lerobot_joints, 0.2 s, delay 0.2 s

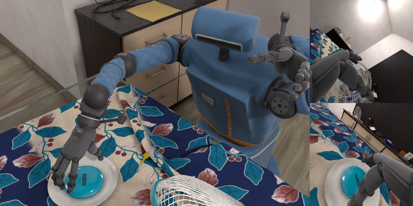R joints 125 2 -77 45 69 -67 32, 845 7 812, 7 9 -99, 97 24 9, 96, tips 17 -23 117, 30 112 121, 6 117 119, -19 116 116. L joints 32 125 59 143 -116 104 4, 483 305 1137, 99 -9 14, -10 -100 0, 96, tips 17 13 122, 29 -106 124, 6 -107 125, -18 -107 121. Torso joints 30. Camera 1066 548 1501, -53 -58 -62, -74 67 0
{"right_j1.pos": 124.6, "right_j2.pos": 1.8, "right_j3.pos": -77.0, "right_j4.pos": 45.1, "right_j5.pos": 68.7, "right_j6.pos": -66.5, "right_j7.pos": 32.4, "right_grip.pos": 100, "right_thumb_x.pos": 17.0, "right_thumb_y.pos": -22.9, "right_thumb_z.pos": 116.8, "right_index_x.pos": 29.7, "right_index_y.pos": 112.4, "right_index_z.pos": 120.7, "right_middle_x.pos": 5.6, "right_middle_y.pos": 116.8, "right_middle_z.pos": 118.7, "right_ring_x.pos": -18.9, "right_ring_y.pos": 116.1, "right_ring_z.pos": 115.7, "left_j1.pos": 32.0, "left_j2.pos": 125.5, "left_j3.pos": 59.0, "left_j4.pos": 143.4, "left_j5.pos": -115.6, "left_j6.pos": 103.7, "left_j7.pos": 4.4, "left_grip.pos": 100, "left_thumb_x.pos": 16.8, "left_thumb_y.pos": 12.6, "left_thumb_z.pos": 122.0, "left_index_x.pos": 29.1, "left_index_y.pos": -105.9, "left_index_z.pos": 123.5, "left_middle_x.pos": 5.6, "left_middle_y.pos": -106.9, "left_middle_z.pos": 124.6, "left_ring_x.pos": -18.0, "left_ring_y.pos": -107.0, "left_ring_z.pos": 121.0, "t1.pos": 30.0}

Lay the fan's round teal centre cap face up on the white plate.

{"right_j1.pos": 126.9, "right_j2.pos": 14.0, "right_j3.pos": -78.9, "right_j4.pos": 72.9, "right_j5.pos": 62.5, "right_j6.pos": -62.1, "right_j7.pos": 43.8, "right_grip.pos": 100, "right_thumb_x.pos": 17.1, "right_thumb_y.pos": -22.8, "right_thumb_z.pos": 116.9, "right_index_x.pos": 29.8, "right_index_y.pos": 115.8, "right_index_z.pos": 117.6, "right_middle_x.pos": 5.6, "right_middle_y.pos": 116.9, "right_middle_z.pos": 118.6, "right_ring_x.pos": -19.0, "right_ring_y.pos": 116.2, "right_ring_z.pos": 115.8, "left_j1.pos": 32.0, "left_j2.pos": 125.5, "left_j3.pos": 59.0, "left_j4.pos": 143.4, "left_j5.pos": -115.6, "left_j6.pos": 103.7, "left_j7.pos": 4.4, "left_grip.pos": 100, "left_thumb_x.pos": 16.8, "left_thumb_y.pos": 12.6, "left_thumb_z.pos": 122.0, "left_index_x.pos": 29.1, "left_index_y.pos": -105.9, "left_index_z.pos": 123.5, "left_middle_x.pos": 5.6, "left_middle_y.pos": -106.9, "left_middle_z.pos": 124.6, "left_ring_x.pos": -18.0, "left_ring_y.pos": -107.0, "left_ring_z.pos": 121.0, "t1.pos": 29.8}
